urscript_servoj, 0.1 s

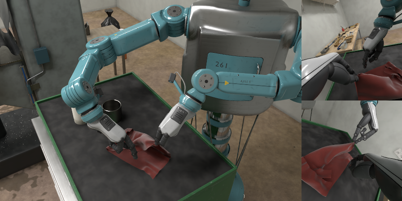R joints 70 56 -60 74 106 -76 -61, 523 -335 50, 0 -1 -100, 31 95 -1, 0, tips 33 78 94, 29 110 121, 6 40 64. L joints 89 -8 -86 74 52 -63 80, 499 -203 102, -8 -33 -94, -97 25 -1, 0, tips 17 -39 126, 19 -52 126, 7 -45 63. Torso joints 360. Camera 1059 -100 687, -78 -18 -61, -23 97 0
servoj([1.2162, 0.9733, -1.0395, 1.2873, 1.8430, -1.3244, -1.0683]) # right
rq_move(255) # right
set_thumb([0.033, 0.078, 0.094]) # right
set_index([0.029, 0.110, 0.121]) # right
set_middle([0.006, 0.040, 0.064]) # right
servoj([1.5534, -0.1316, -1.5091, 1.2911, 0.9150, -1.0929, 1.4027]) # left
rq_move(255) # left
set_thumb([0.017, -0.039, 0.126]) # left
set_index([0.019, -0.052, 0.126]) # left
set_middle([0.007, -0.045, 0.063]) # left
set_torso([0.360])

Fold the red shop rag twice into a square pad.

servoj([1.2677, 0.9992, -1.0735, 1.2776, 1.8383, -1.3676, -1.0732]) # right
set_thumb([0.033, 0.078, 0.095]) # right
set_index([0.029, 0.109, 0.121]) # right
set_middle([0.005, 0.041, 0.064]) # right
servoj([1.5441, -0.1454, -1.5121, 1.2494, 0.9158, -1.0709, 1.3816]) # left
set_thumb([0.016, -0.054, 0.121]) # left
set_index([0.019, -0.038, 0.121]) # left
